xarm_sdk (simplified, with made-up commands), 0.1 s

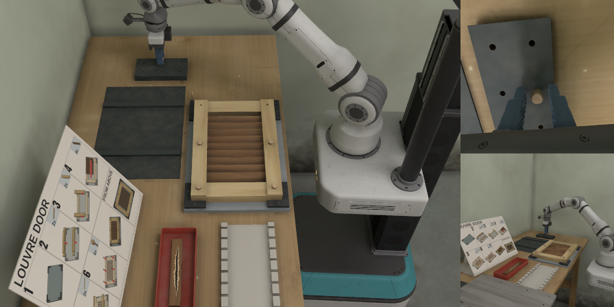R 677 -268 29, -1 0 -100, 5 -100 0, 26. Base. Camera 374 1135 1175, 3 -66 -75, -100 -5 0
arm.set_servo_cartesian([676.8, -267.5, 28.7, 180.0, 0.3, 3.1])
arm.set_gripper_position(204)
base.move(0.0, 0.0, 0.0)

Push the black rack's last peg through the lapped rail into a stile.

arm.set_servo_cartesian([676.9, -267.5, 29.4, 180.0, 0.2, 3.1])
arm.set_gripper_position(3)
base.move(0.2, 0.0, 0.0)
